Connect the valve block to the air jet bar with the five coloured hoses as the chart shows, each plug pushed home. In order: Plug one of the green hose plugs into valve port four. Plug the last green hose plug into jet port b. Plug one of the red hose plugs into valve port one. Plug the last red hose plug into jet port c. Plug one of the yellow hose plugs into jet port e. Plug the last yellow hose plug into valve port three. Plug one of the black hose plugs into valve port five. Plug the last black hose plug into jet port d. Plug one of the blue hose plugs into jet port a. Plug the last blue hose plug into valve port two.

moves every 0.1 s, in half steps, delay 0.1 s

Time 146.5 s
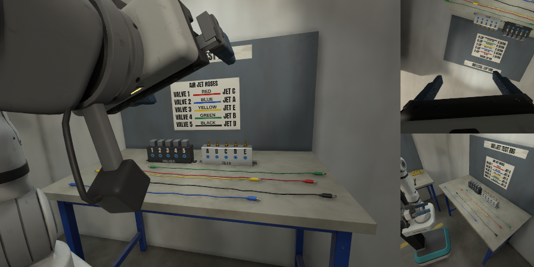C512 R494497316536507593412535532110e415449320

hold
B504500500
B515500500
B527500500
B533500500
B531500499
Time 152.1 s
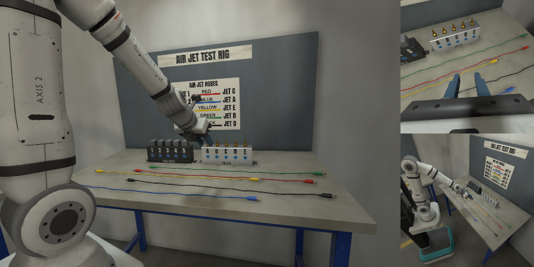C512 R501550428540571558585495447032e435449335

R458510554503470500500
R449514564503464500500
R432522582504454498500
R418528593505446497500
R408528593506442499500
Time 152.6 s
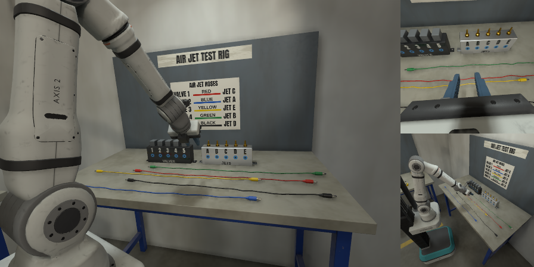C512 R486554446520568571597494478032e439450344

R405528587506440502500
R403532583507438504500
R402534577506436505500
R401534569503434505500
R405532562503432505500
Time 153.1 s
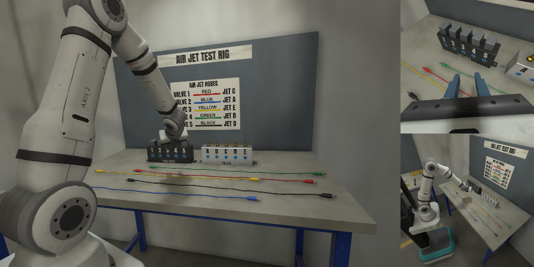C512 R460563468476565573594496534032e447457364

R413532555502432507500
R424532548501430506500
R433532540500430503500
R446530531499434502500
R462526523498442499500
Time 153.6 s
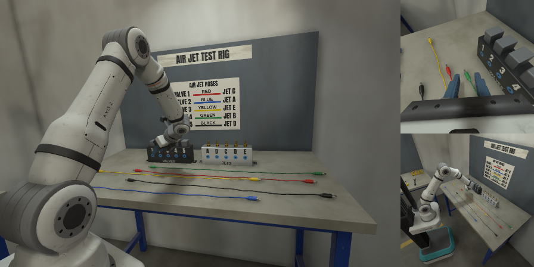C512 R439572481436563543556500583032e452472387

R479520516500454497500
R487514510500468497500
R493506505498482499500
hold
R500500500
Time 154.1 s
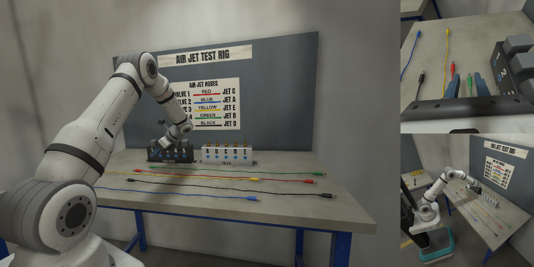C512 R435576484427565520527501596032e454484400

hold
hold
R499510502
R496522502501498498500
R492540504
R489554507
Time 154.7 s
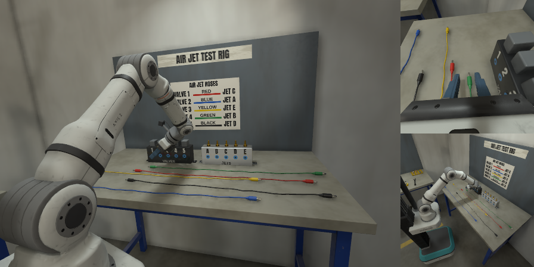C512 R434578484427565520527500596032e454485401

R491554505
R493544502
R496528499500500500500
R497518500
R499510502
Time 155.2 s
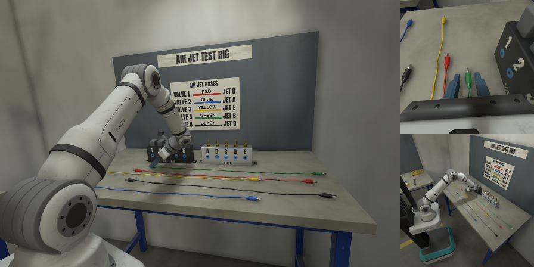C512 R432590485427565520526500597032e454492406

R499504502
hold
R500500500
R500500500500500500468
hold
hold
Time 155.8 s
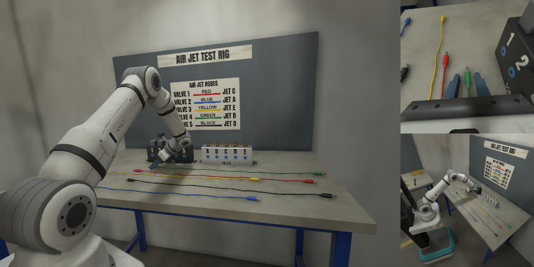C512 R432592486427565520526500597032e454493407

hold
hold
hold
hold
hold
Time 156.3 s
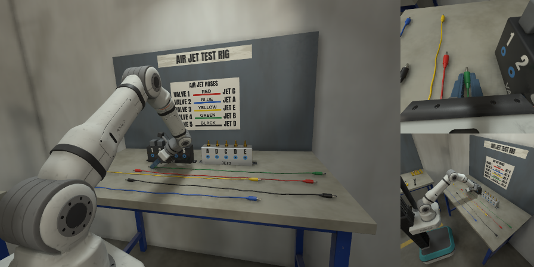C512 R432592486427565520526500597013e454493407

R502486501500508500500
R504470501500518500500
R512460502502532501500
R519460502502544504500
R523468503502550504500
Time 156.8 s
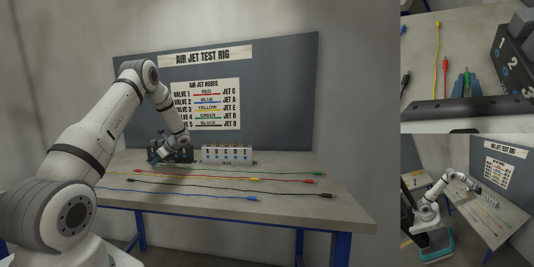C512 R433587486430565529538500592013e453487403

R524476502502554501500
R526484500502556501500
R528488497503556503500
R528492497502554501500
R530494499500554500500
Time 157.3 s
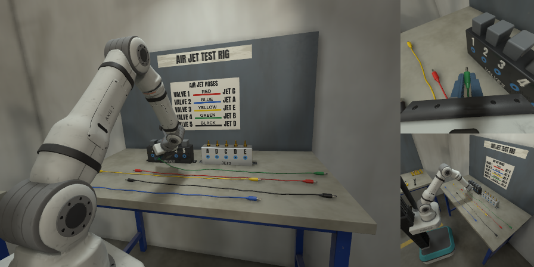C512 R440581487451562561578500563013e450475392

R531494500500556500500
R533496498500554500500
R533498498500552500500
R534502497498552499500
R532504496498550499500
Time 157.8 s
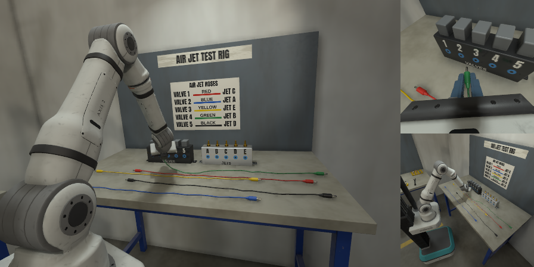C512 R448580486485562577598500518013e444469387

R532508496497546500500
R531508500496540499500
R527508505494534501500
R522508511497522500500
R516508516499512502500
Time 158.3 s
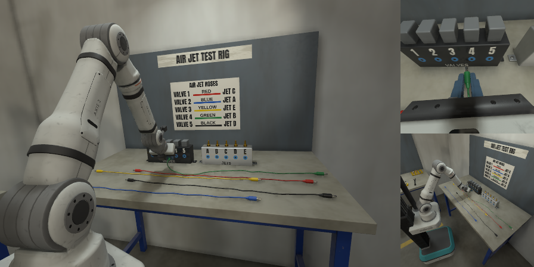C512 R457582486516565575598500479013e439469387

R508504512500506500500
R502500504
hold
hold
hold
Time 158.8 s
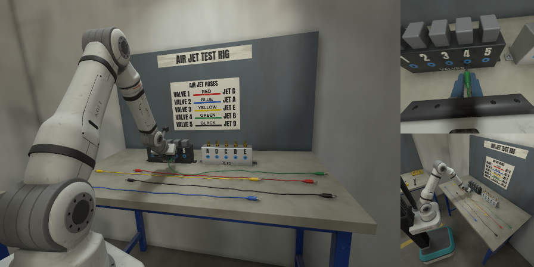C512 R459583488520565573597500474013e438470389

R503500503
R506500508
R507500511
R505500512
R503498513
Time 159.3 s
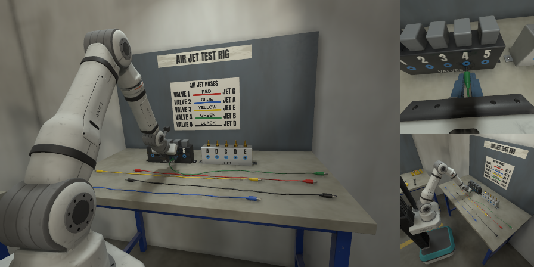C512 R460583490520565573596500474013e439471390

R503500513
R502500510
R504500511
R503500513
R503500513
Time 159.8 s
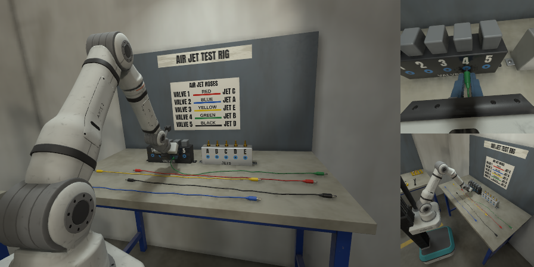C512 R460583493520565573597500474013e439472392

R503500515
R501500514
R503500515
R503502518
R503502518
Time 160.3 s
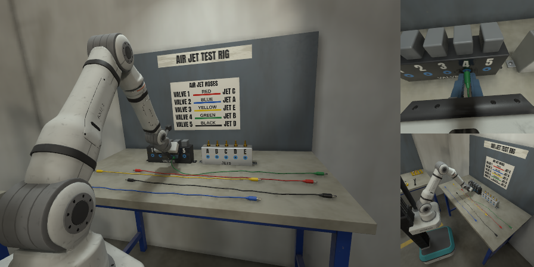C512 R461583494520566573596500474013e440473393

R503502515
R500502503500500500500
hold
hold
hold
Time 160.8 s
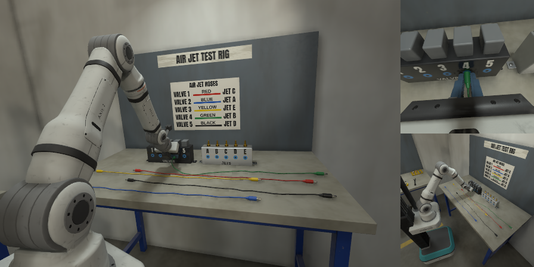C512 R461583495520566573596500474013e440473393

hold
hold
R498500499502500501500
R498500496
hold
hold
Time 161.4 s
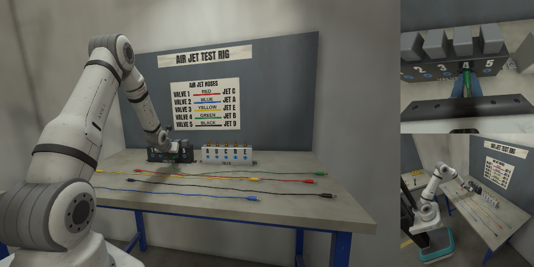C512 R461583495520565573596501474013e440473393

R498498499500500500500
hold
hold
hold
R500500500
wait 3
R500500500500500500514
R500500500500500500511
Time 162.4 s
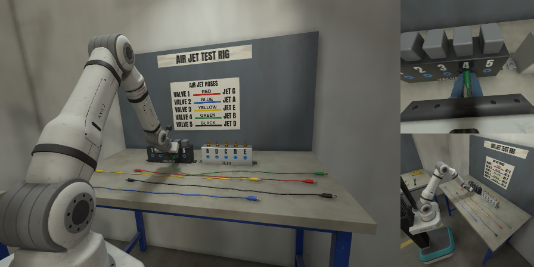C512 R461583495520565573596500474013e440473393

hold
hold
R498494496500500500508
R496480486500502500500
R496464473500508500500
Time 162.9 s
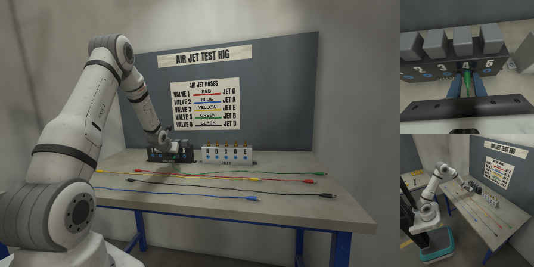C512 R461583495520565573596500474024e440473393

R506448461501520498500
R521438453504530498500
R547440443504540498500
R576448436503546497500
R602466436501544498500
